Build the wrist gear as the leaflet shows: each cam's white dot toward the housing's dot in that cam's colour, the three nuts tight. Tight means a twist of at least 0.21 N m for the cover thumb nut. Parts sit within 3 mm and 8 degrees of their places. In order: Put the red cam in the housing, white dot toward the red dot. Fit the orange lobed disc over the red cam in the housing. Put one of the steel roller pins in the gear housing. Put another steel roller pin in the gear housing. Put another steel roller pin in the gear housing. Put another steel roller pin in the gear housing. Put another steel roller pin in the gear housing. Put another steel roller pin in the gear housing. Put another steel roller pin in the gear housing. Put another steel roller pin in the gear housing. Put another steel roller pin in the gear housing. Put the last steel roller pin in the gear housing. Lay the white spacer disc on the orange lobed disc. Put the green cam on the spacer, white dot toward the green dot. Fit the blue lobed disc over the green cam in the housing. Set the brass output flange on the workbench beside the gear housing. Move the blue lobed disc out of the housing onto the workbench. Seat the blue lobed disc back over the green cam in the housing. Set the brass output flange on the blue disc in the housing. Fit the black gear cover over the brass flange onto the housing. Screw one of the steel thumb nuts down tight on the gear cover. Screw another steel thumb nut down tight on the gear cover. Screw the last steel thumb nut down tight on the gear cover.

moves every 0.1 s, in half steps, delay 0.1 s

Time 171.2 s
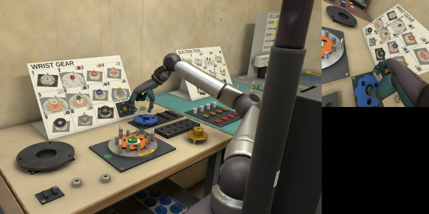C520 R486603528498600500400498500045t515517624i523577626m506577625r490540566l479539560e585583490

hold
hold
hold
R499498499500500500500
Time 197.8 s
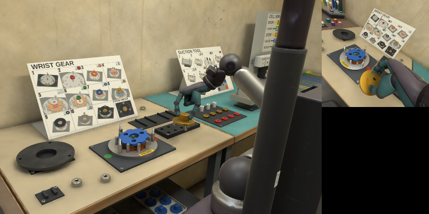C520 R529591483482596478415496552031t515524624i524570626m506570625r490542556l478542551e629600464

R510574502497500503500i497484496r500501500e509572483
R501546499
R500522497
R500504497500500500500
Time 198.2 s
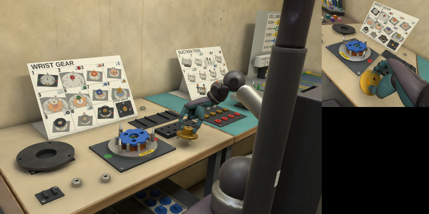C520 R532605484480595475415496552031t514523624i524570626m506570625r490543556l478542551e632613460

hold
hold
hold
R499496499503500497500
R496498496510500493500
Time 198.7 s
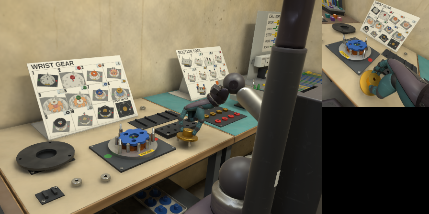C520 R532606484480595475415496552031t514523624i524570626m506570625r490543556l478542551e632614460

R496500493516500487500
R494502491519500485500
R496502493517500486500
R497504494
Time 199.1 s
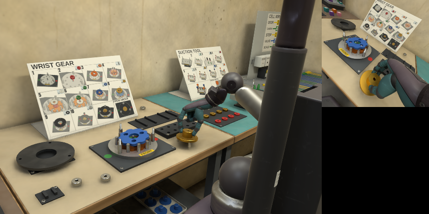C520 R532606483486597482414497552031t514523624i524570626m506570625r490543556l478542551e632610460

R499506496
R500508497
R500506497
R499506499t504525493i497484495m501487495
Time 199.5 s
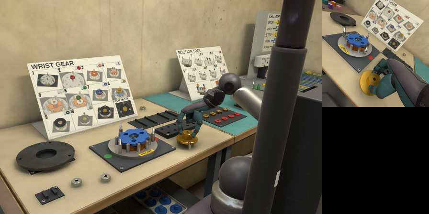C520 R532608483489598486414498552031t514523624i524570626m506570625r490543556l478542551e632608460

hold
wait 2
R500502497t502521494i497487496
Rt502513499i498498501m499484490
Rt501494502i496516502m498476476r500499502l500499501
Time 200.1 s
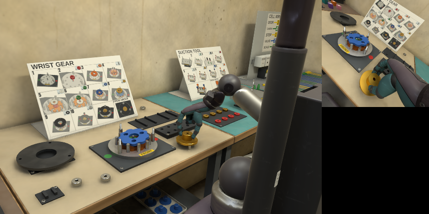C520 R531609483489598486414498551031t515523624i524569626m507569625r490543556l478542551e632609459

Rt500477502i493531500m499475461r500498506l501499504
R500502497t500473499i494533497m499477456r500498508l501498506
Rt500484498i498518497m499488469l501498507
Rt500488497i498508497m501498486r500499505
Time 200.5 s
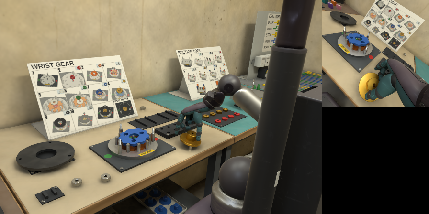C520 R532609483490598486414498551057t515500626i518597627m505545589r490541561l479540554e633609459

Rm501500494r500500502
Ri498503499l500500501
hold
hold
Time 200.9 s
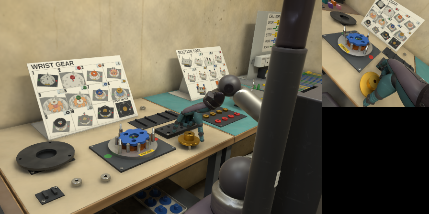C520 R532609483489598486414498552071t515488623i516605624m506544575r490541566l479539559e633609459

R499480499t500503501i500497501e494490508
R497460497501498499500t500507502i500493502e490474515
R487436496501486496500t500507502i500493502m500500499
R475426491504472493500t500503501i500495501m500499500
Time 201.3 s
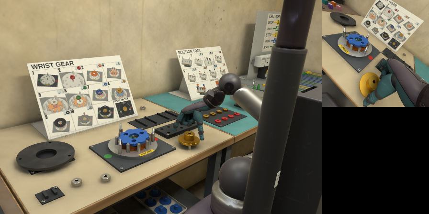C520 R532607483489598486414498551068t515490624i515603625m506544574r490541566l479539559e632608460

R448438487506462492500t500504500i500495500
R425458481507456490500e436432563
R408478475507454490500e430430560
R400490472507454490500i500498500
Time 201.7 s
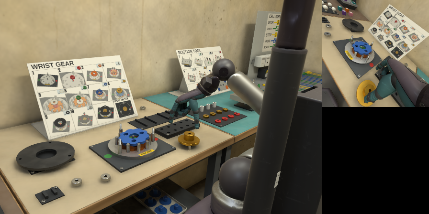C520 R525597481496599488406501535057t515497625i515595626m506543574r490541566l479539559e624597469

R398498471509454492500t500511501i500488501m500500498r500500499l500500499
R397500472507454493500t499500500i499500500m500501500r500500501l500500501
R400500472509454494500t500499500i500504500e395474561
R400500472509454494500m500500501l500500501e388476557
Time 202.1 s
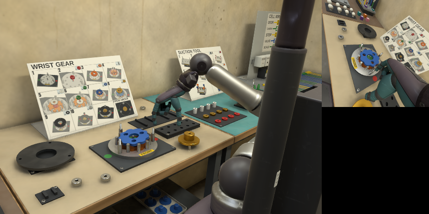C520 R509596477505600492401505509048t515503625i515588626m506543573r490541565l479539559e610588479

R400500472511454494500e384478550
R398500471511454494500e382478543
R401502471511454497500e382482534
R404506471511454497500e388488529
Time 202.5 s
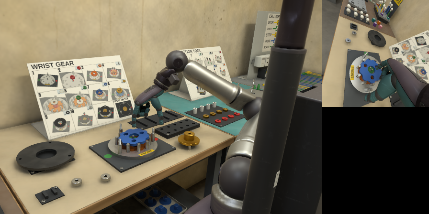C520 R492596473510600500402509483056t515498625i515595626m506543574r490541566l478539560e591584488

R425524475510462499500e412502522
R449540483507470499500
R475536491506482500500
R490522496
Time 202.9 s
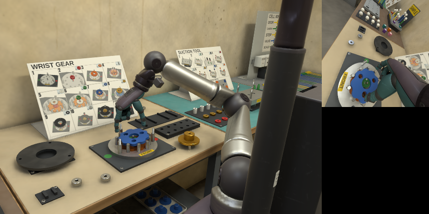C520 R478599470511599507409513461056t515498625i515595626m506543574r490541566l478539560e575583492

hold
hold
hold
hold
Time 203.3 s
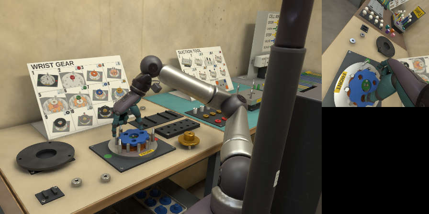C520 R477602470510599509410513458056t515498625i515595626m506543574r490541566l478539560e574584493

hold
hold
R504496499
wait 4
R501510499500502500500
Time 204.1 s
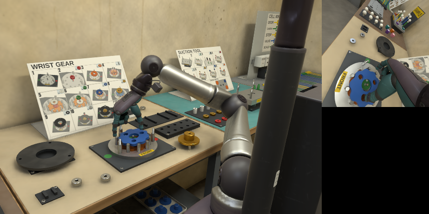C520 R477602470510599509410513458056t515498625i515595626m506543574r490541566l478539560e574584493

R500520500501504501500
R501526501
R501524501501504501500
R503520500
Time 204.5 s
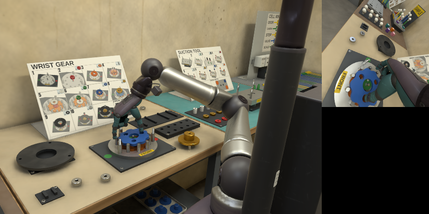C520 R477605470510599510410513459056t515498625i515595626m506543574r490541566l478539560e575585493

R503516500
R503510500
hold
hold
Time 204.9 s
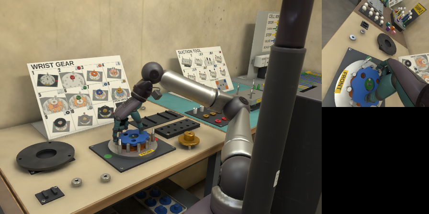C520 R478607470510599510409513460056t515498625i515595626m506543574r490541566l478539560e577586493

hold
Rt500503499i500497499
hold
Ri500497500
Rt500505500i500494500
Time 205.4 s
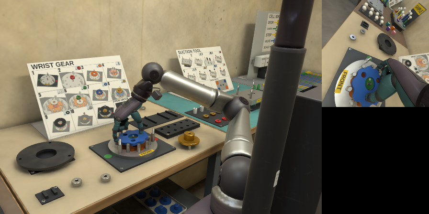C520 R478608470510599510409513460052t515501624i515592625m506543574r490541566l478539560e577586493

Rt500506500i500494500
Rt500507500
Rt500506500i500495500
Rt500505500i500494500
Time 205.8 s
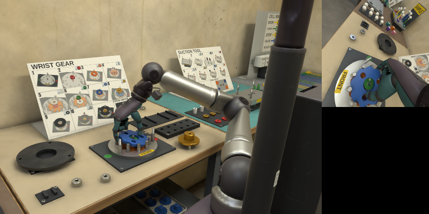C520 R478608470510599510409513460043t515507624i515587625m506543574r490541566l478539560e577586493

Rt500505500
Rt500505500i500501500
hold
Rt500503500
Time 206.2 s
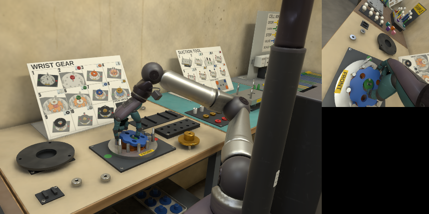C520 R478608470510599510409513460036t515513624i515584625m506543574r490541566l478539560e577586493

Rt500503500
Rt500503500
Rt500504500
hold
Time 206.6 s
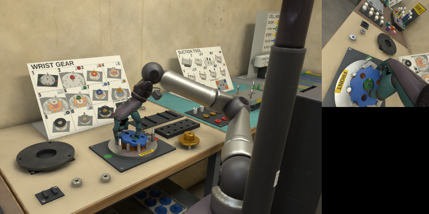C520 R478607470510599510409513460035t515514624i515585625m506543574r490541566l478539560e577586493

Rt500504500
Rt500501500i500497500
Rt501511499i501486500m500500498r500500498l501500498
Rt502522496i502476497m500500497r500500497
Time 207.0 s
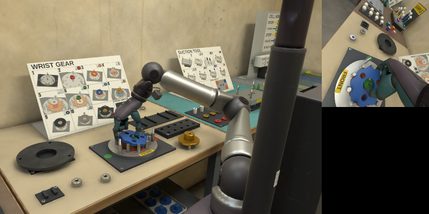C520 R478607470510599510409513460034t515515624i515584625m506543574r490541566l478539560e577586493

Rt502527494i502473495m500500497l501500497
Rt502523494i502478495m500500497r500500497l501500497
Rt503527492i501484496m500500497r500500497
Rt504519494i501484495m500500497r500500497l500500498
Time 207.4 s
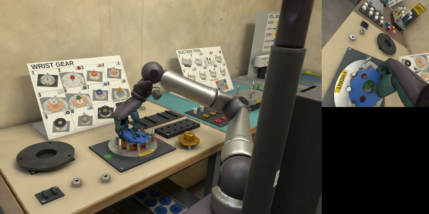C520 R477607470510599510409513460006t513532622i517564623m506543570r490541563l479539556e576586493

Rt504519494i501484495m500500497r500500497l500500498
Rt505520493i502484495m500500497l500500498
Rt505522493m500500497r500500497l500501498
Rt505523492m500500497l500501498
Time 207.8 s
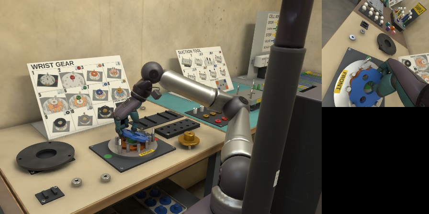C520 R477607470510599510409513460003t513533622i517560622m506544566r490540560l479539554e576586493

hold
Ri502485495m500501498r500501498l500501499
R503500497
R503496497
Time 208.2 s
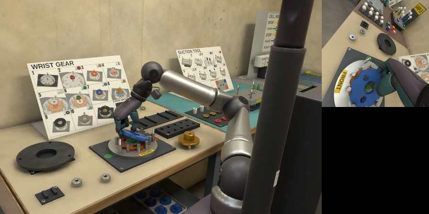C520 R477607470510599510409513460003t513535622i517560622m506545564r490541557l479541552e576586493

R501494499492496500500m500500499r499501499l500501499e490514504
R499494499482490498500
R496494499475486497500
R494494500472484497500
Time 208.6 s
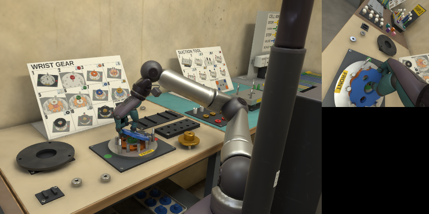C520 R477606470511599505410512457002t514535623i517559622m506545563r490542556l478542551e575587493

R493496499477488497500t502518493i501491498r500501499
Rt502516495i501494499
Rt501515495
R501498499497498500500
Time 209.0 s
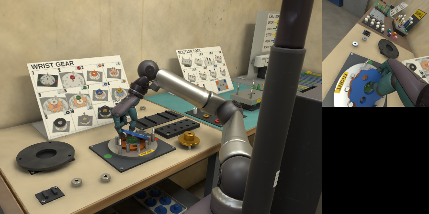C520 R476606470512599494414508450003t515535623i517560623m506545563r490543556l478542551e571591494

Ri500491497
Rt501518493i501488496
Rt500515495i501492498
hold
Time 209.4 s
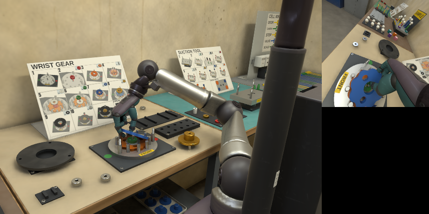C520 R476605470513599493414508450003t515535623i516559623m507545563r490543556l478542551e571591494

R501498499
R501494499t500517493i501489496
R501488499t500520492i501486495
R500482500t501522491i502484494
R499478499t500520492i502488496
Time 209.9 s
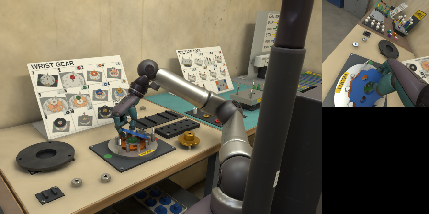C520 R476605470513599493414508450002t515535623i517559623m507545563r490543556l478542551e571591494

R500474497t500515494i501495499e490488498
R501468499t500516494e490488498
R501464499e492482497
R501460499t500517494i500493498e489480497
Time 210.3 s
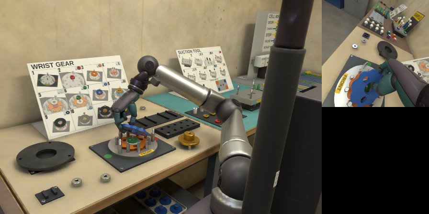C520 R476601470512599493414507450002t514535623i517558623m507545563r490543556l478542551e570589494

R501458499t501519493i501490497e487476496
R501454499t501522491i501488496e487476496
R501454499t502523490i502487495e489474494
R501460499e490480496
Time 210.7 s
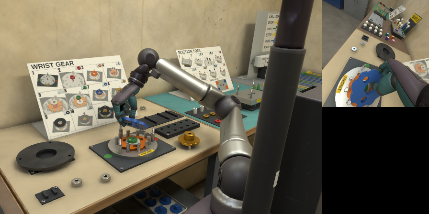C520 R476594470512599493414507450001t514535623i517558623m507545563r490543556l478542551e568585493

R501474499
Rt501523490i501489496
hold
hold
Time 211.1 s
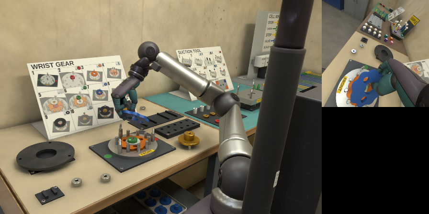C520 R476589470512599493414507450001t514535623i518556622m507545563r490543556l478542551e567583493

R492490486504500499500
R478482472506500497500
R457482447510500496500
R438488426513500496500e435456485
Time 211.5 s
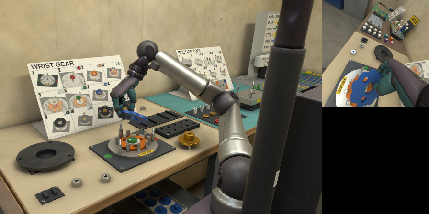C520 R475588468513599495414509450001t513535623i517557622m507545563r490543556l478542551e566581492

R423494410516500496500e418450479
R415498399517500494500e404446471
R409498393518500496500e394442461
R409506393520500495500e393446454
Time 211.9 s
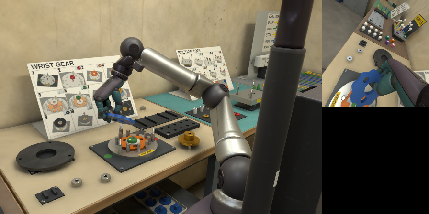C520 R463587456516599502414515450001t513535623i517556622m507545563r490543556l478542551e553572489

R423536407518500496500e408466461
R440572427517500494500i501490497e428486472
R465598453516500496500e455508488
R483606474516500496500e475518500
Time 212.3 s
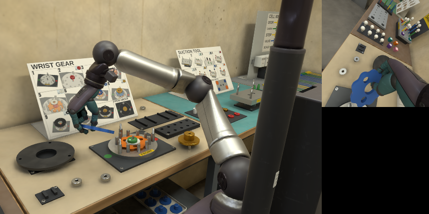C520 R450592440520597513415524452001t514535623i517557622m507545563r490543556l478542551e537566483

R494594489
R501576496
R501548499
R503524500
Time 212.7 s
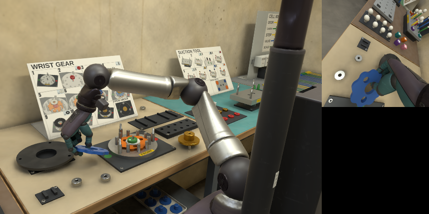C520 R447608437522596519416529454001t514535623i517557623m507545563r490543556l478542551e534568483

hold
hold
hold
hold
R503502497
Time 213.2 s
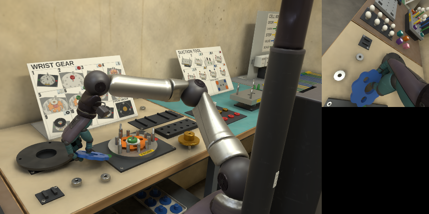C520 R447611437522596519416528454001t514535623i517557623m507545563r490543556l478542551e534569484

R503506494501500499500
R503510494
R501512496
R503512497
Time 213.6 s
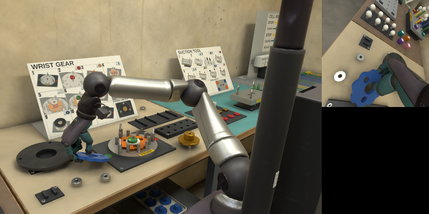C520 R447613436522595520416529454001t514535623i517557623m507545563r490543556l478542551e534569483

R501512499
R503508500t501524489
R503506500
hold
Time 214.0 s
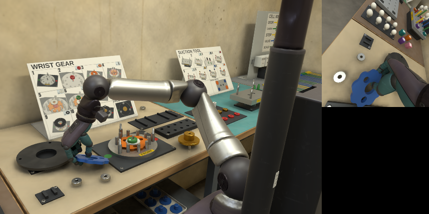C520 R447615436522595520416529454001t514535623i517558623m507546563r490543556l478542551e534570484

hold
hold
Rt500523490i501492497
Ri499505500
hold
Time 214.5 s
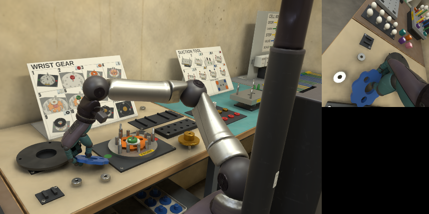C520 R447615436523595520416529455001t514536623i517558623m507546563r490543556l478542551e534570484

R503500500i499505500
Rt500520490i499505499
Rt500519491i499505499
Ri499505499
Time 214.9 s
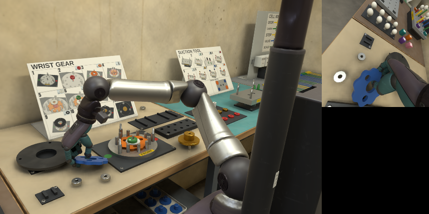C520 R447615436522595520416529454002t514541621i516568623m507546565r490543556l478542551e534570484

Rt500513494i498505499
Rt500510495i498505498
hold
hold
